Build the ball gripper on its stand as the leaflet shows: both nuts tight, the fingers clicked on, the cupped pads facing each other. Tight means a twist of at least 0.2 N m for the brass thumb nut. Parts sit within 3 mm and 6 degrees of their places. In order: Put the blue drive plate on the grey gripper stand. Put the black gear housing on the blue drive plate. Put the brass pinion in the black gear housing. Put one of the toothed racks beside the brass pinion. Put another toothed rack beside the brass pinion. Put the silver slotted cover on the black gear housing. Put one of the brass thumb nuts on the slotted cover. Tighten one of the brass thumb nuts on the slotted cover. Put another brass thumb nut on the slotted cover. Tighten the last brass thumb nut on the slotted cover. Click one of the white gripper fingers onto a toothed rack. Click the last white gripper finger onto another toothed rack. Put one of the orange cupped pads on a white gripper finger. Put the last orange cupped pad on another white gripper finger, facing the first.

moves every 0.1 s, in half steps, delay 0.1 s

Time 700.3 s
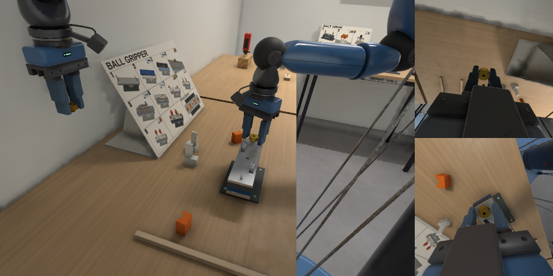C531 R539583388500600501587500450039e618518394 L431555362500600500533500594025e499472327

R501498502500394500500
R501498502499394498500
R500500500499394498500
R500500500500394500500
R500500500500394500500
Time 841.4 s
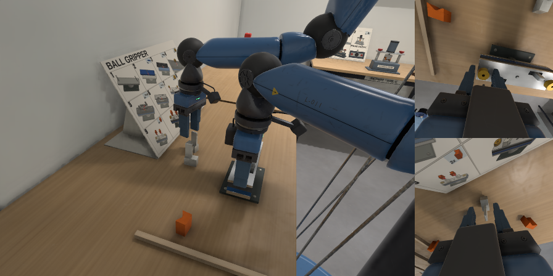C531 R493588403500600500554500584042e571513396 L526584347501600502530498595039e574519284

hold
L500498500500500500497
hold
L500500500500500500497
hold
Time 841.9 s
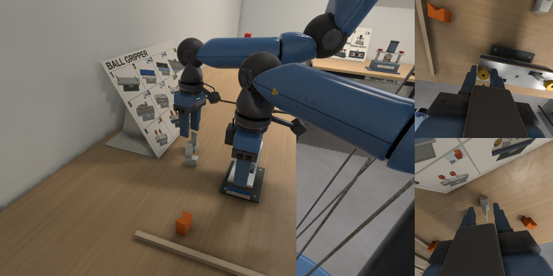C531 R493588403500600500554500584042e571513396 L525584347501600502530498595030e574519284

L500500500500500500497
hold
L500498500500500500497
hold
L501498502500500500497
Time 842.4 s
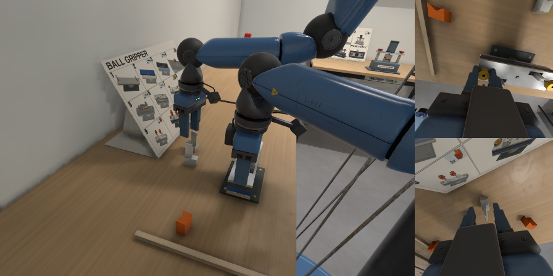C531 R493588403500600500554500584042e571513396 L525584347501600502530498595025e574519284

hold
L501498502500500500497
L500498500500500500497
L500498500500500500497
L500498500500500500497
L500498500500500500497
L500498500500500500497
L500498500500500500497
L500498500500500500497
L500498500500500500497
L500498500500508500497
L501498502500536500497
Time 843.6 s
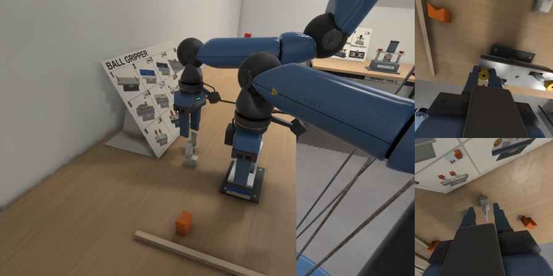C531 R493588403500600500554500584042e571513396 L525584347501600502531498595025e574519284

L501498502500564500497
L500498500500576500500
L500498500500578500500
L500498500500578500497
L500498500500578500500
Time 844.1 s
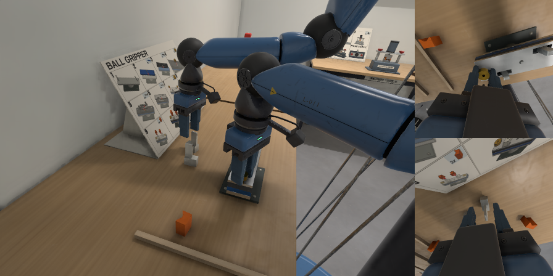C531 R493588403499600500554500584042e571513396 L525584347501600501581498559025e574519285

L500498500500578500497
L500498500500576500497
L500498500500578500500
L500498500500578500500
L502498499500578500500
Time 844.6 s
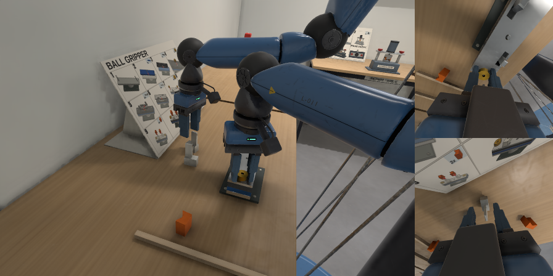C531 R493588403499600500554500584042e571513396 L525584347502600500599498488025e573519285

L502498499500578500500
L500498500500578500500
L500498500500576500500
L500498500502576499500
L500498500502578499497
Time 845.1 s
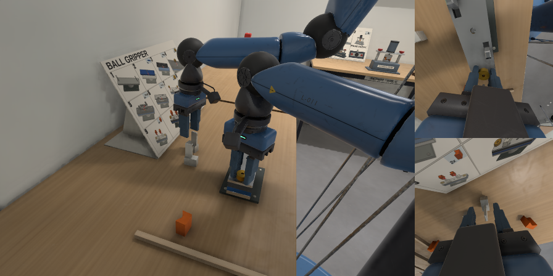C531 R493588403499600500554500584042e571513396 L525584348501600499565498424025e573519285

L502498499500578500500
L502498499500578500500
L502498499500578500500
L500498500500578500500
L500498500500570500497
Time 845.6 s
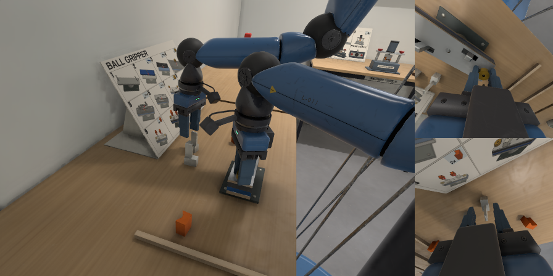C531 R493588403500600500554500584042e571513396 L525584348500600499496499400025e573519285

L500498500500542500497
hold
L500498500500502500497
L500498500500500500497
L500498500500500500514
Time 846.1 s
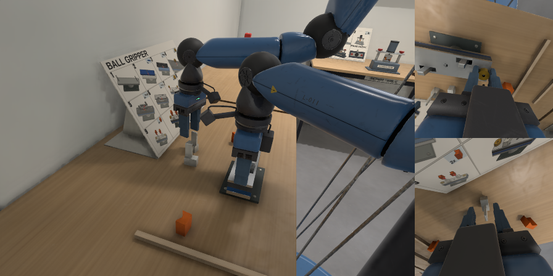C531 R493588403500600500554500584042e571513396 L525584348500600498470499405025e573519285

hold
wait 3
L502500499
hold
hold
L500500500500500500497
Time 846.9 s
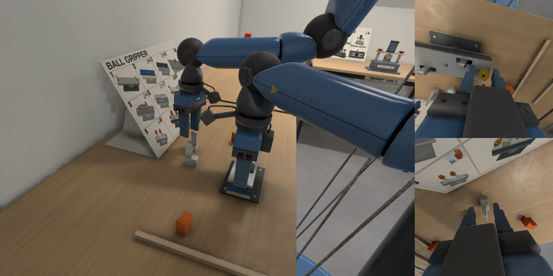C531 R493588403500600500554500584042e571513396 L525584348500600499470499405039e573519285

L500500500500500500497
hold
L500500500500500500497
L500500500500500500497
L500498500500500500497
L500498500500500500497
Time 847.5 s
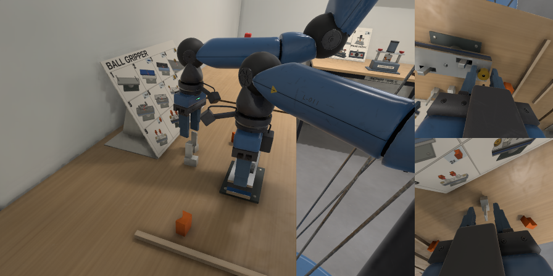C531 R493588403499600500554500584042e571513396 L525584348500600499470499405032e573519285

L500500500500500500497
L500500500500500500497
L500500500500500500497
L500500500500500500497
L502500499500500500497
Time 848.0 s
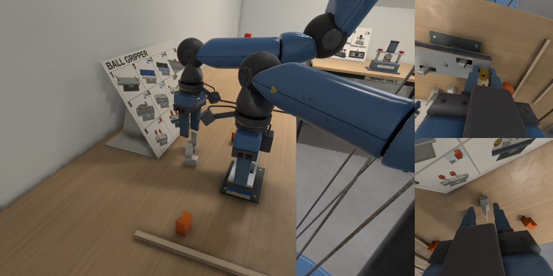C531 R493588403499600500554500584042e571513396 L525584348500600499470499405026e573519285

L502500499500500500497
L502500499500500500497
L500500500500500500497
L500500500500500500497
L500500500500500500497
L500500500500500500497
L502500499500500500497
L502500499500500500497
L502500499500500500497
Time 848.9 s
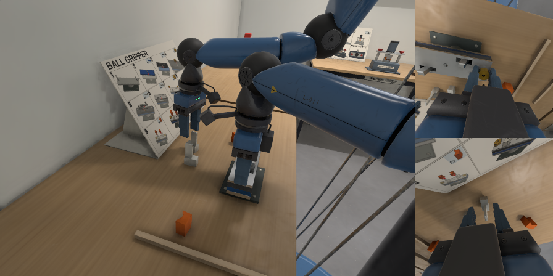C531 R493588403500600500554500584042e571513396 L525584348500600499470499405025e573519285

L502500499500500500497
L500500500500500500514
hold
hold
hold
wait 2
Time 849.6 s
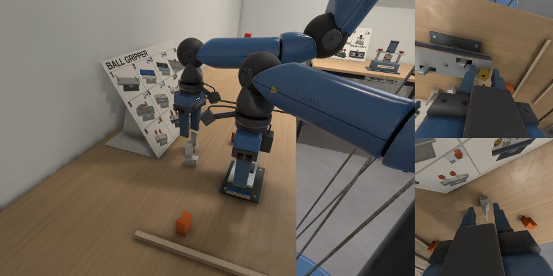C531 R493588403500600500554500584042e571513396 L525584348500600499470499405039e573519285

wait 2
L500498500500490500500
L500498500500450500500
L500500500501412502500
L500500500499396503500
L502500499499394503500
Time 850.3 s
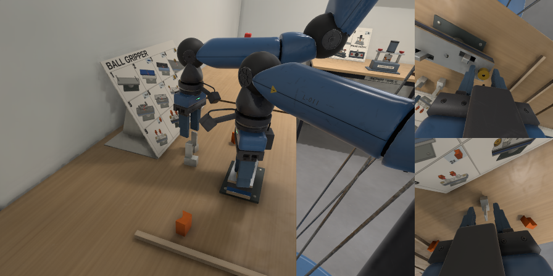C531 R493588403500600500554500584042e571513396 L525584348500600499516499401039e573519285

L500500500501394502500
L500498500501394502500
L500498500500394500500
L500500500500394500500
L500500500501394502500
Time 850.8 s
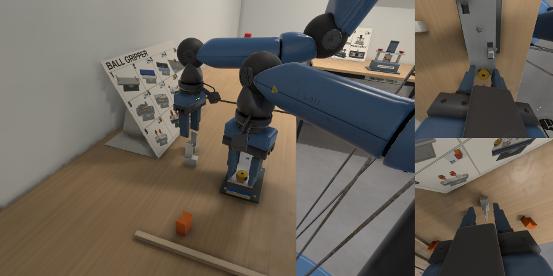C531 R493588403499600500554500584042e571513396 L525584347500600499592500462039e573519285

L501500502499394503500
L500500500498394501500
L500500500501394502500
L500500500501394502500
L502498499501394502500
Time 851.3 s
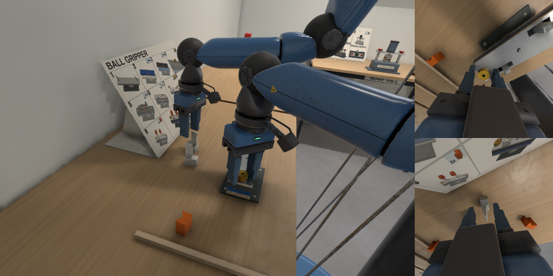C531 R493588403499600500554500584042e571513396 L525584347499600498581501559039e573519285

L500498500501396502500
L500500500500426500500
L500500500500470500500
hold
L500500500500500500500
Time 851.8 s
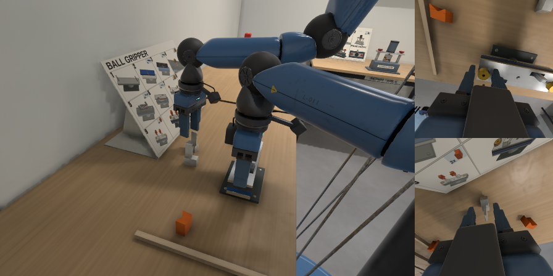C531 R493588403500600500554500584042e571513396 L525584347500600498530502595039e573519285

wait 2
L502498499500500500497
hold
L500500500
L500500500500500500497
L500500500500500500497
hold
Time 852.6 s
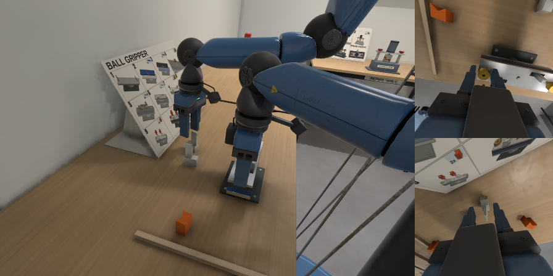C531 R493588403500600500554500584042e571513396 L525584347500600498530502596033e573519285

L500500500500500500497
hold
L500500500500500500497
hold
L500498500500500500497
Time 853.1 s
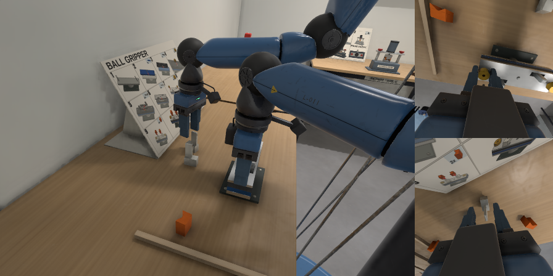C531 R493588403499600500554500584042e571513396 L525584347500600498530502595027e573519285

hold
L500498500500500500497
hold
L500498500500500500497
L500498500500500500497
L500498500500500500497
L500498500500500500497
L500498500500500500497
L500498500500500500497
L500498500500500500497
L500498500500500500497
L500498500500500500497
L500498500500504500497
L500498500500516500497
L500498500500526500500
L500498500500530500500
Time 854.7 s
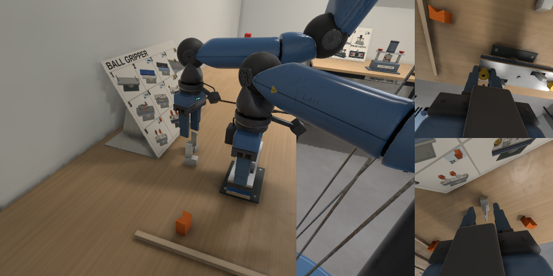C531 R493588403500600500554500584042e571513396 L525584347500600498537502593025e573519285

L500498500500532500500
L502498499500532500500
L502500499500530500500
L502500499499530498500
L500500500499530498497
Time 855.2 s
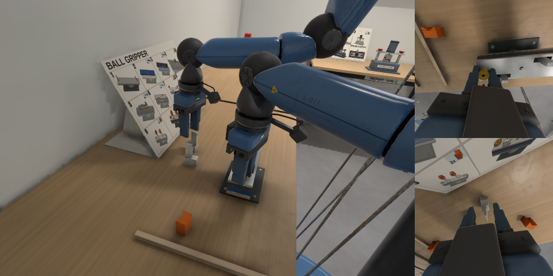C531 R493588403499600500554500584042e571513396 L525584347500600499562501578025e573519285

L500500500500530500497
L500500500500530500497
L500500500500530500497
L500500500500528500497
L500500500498522501500
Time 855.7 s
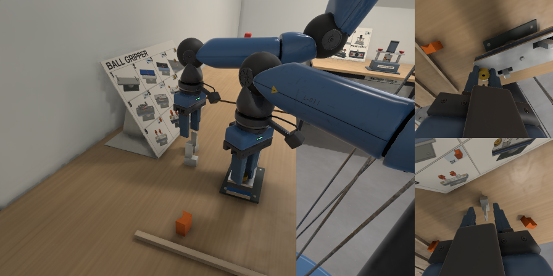C531 R493588403500600500554500584042e571513396 L525584347500600499582501558025e574519285

L500500500498514501500
L500500500500512500500
L500500500500510500500
L502500499500510500500
L502500499500512500500
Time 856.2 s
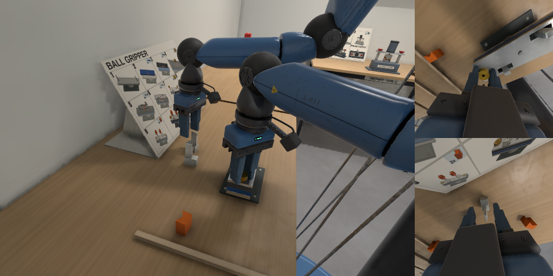C531 R493588403499600500554500584042e571513396 L525584347499600499588501547025e573519285

L500500500500512500500
L500500500500510500500
L500500500500512500500
L500500500499522498500
L500500500499528498500
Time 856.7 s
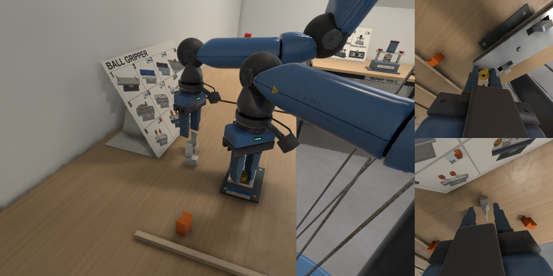C531 R493588403499600500554500584042e571513396 L525584347499600499593501536025e573519285

L500500500500526500500
L500500500500516500500
hold
hold
L500498500500508500500
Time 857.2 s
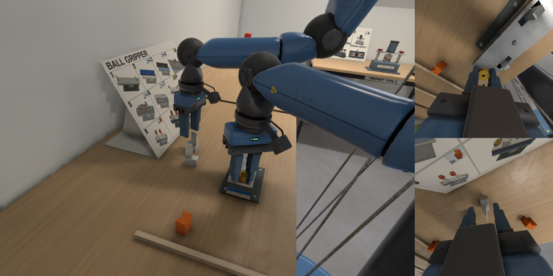C531 R493588403499600500554500584042e571513396 L525584347500600498598501522025e573519285

L500500500500536500500
L500500500500562500500
L500500500500572500500
L500500500500574500500
L500498500500560500500
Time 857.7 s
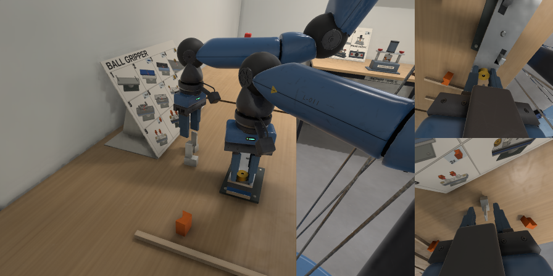C531 R493588403499600500554500584042e571513396 L525584347500600499597500476026e573519285

L500498500500538500500
L500500500500526500500
L500500500500526500500
L500500500500526500500
L500500500500524500500
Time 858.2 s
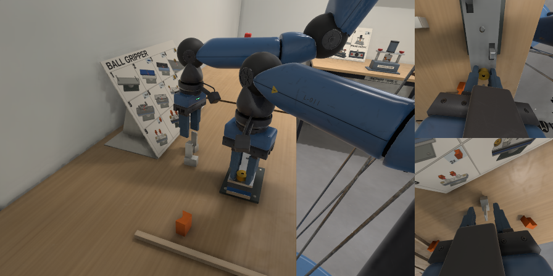C531 R493588403499600500554500584042e571513396 L525584347499600499583500445026e573519285

L500500500499524498500
L500500500499524498500
L500500500500526500500
L500500500500540500500
L500500500500560500500
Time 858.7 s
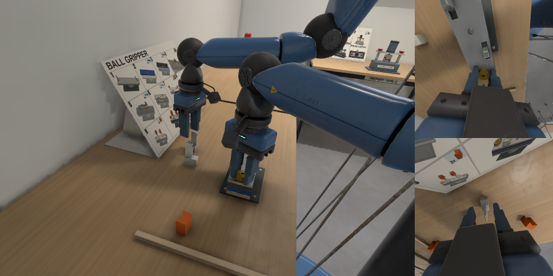C531 R493588403499600500554500584042e571513396 L525584348500600499567499426025e573519285

L500500500500570500500
L500498500499572498500
L500498500499572498500
L502500499499572498500
L502500499499574498500
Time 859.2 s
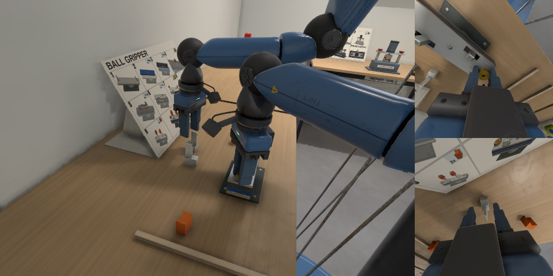C531 R493588403500600500554500584042e571513396 L525584348499600499507499400025e574519284

L502500499499566498500
L500500500499536498500
hold
hold
L500500500500500500515
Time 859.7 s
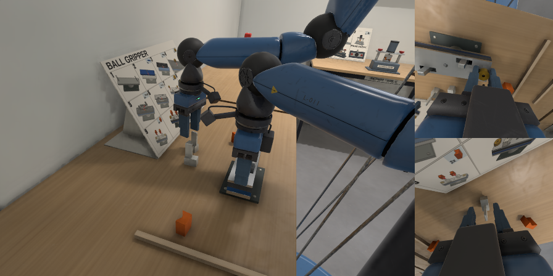C531 R493588403499600500554500584042e571513396 L525584348500600499470499405025e573519285

hold
hold
hold
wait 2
L500500500500486500500
L500500500500446500500
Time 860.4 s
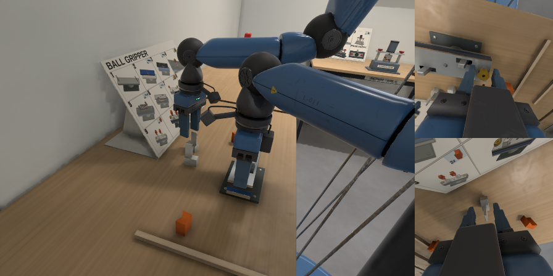C531 R493588403499600500554500584042e571513396 L525584348500600499472499404040e573519285

L500498500501410502500
L500498500499396503500
L500500500499394503500
L500500500501394502500
L502500499501394502500
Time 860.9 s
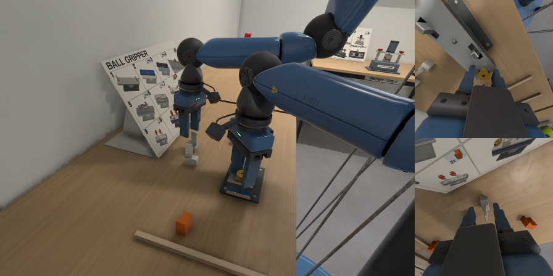C531 R493588403500600500554500584042e571513396 L525584348499600499555499417040e574519284

L502500499500394500500
L500500500500394500500
L500498500501394502500
L500498500501394502500
L500500500501394502500
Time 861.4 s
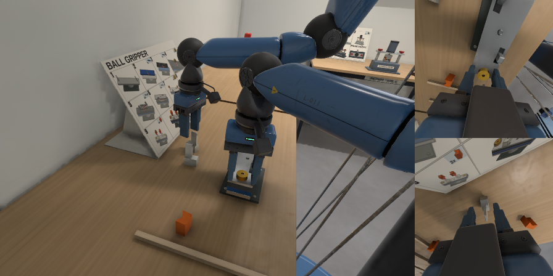C531 R493588403500600500554500584042e571513396 L525584347499600499600501503040e574519284

L500500500498394501500
L499500498498394501500
L500500500501394502500
L500500500501396502500
L500498500500430500500
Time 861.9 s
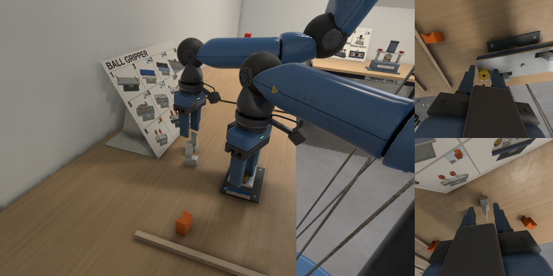C531 R493588403500600500554500584042e571513396 L525584347499600498550502587040e573519285

L500498500500474500500
hold
L500500500500500500500
hold
hold
L502500499500500500497
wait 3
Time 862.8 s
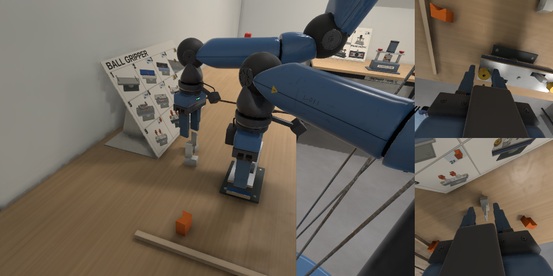C531 R493588403499600500554500584042e571513396 L526584347500600498530502595040e573519285

L500500500500500500497
L500500500500500500497
hold
L500498500500500500497
L500498500500500500497
hold
L500500500500500500497
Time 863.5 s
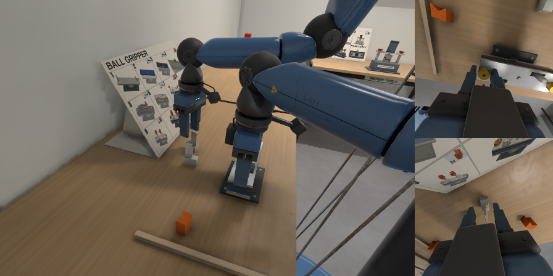C531 R493588403499600500554500584042e571513396 L525584347500600498530502595034e573519285

hold
L500500500500500500497
hold
L500500500500500500497
hold
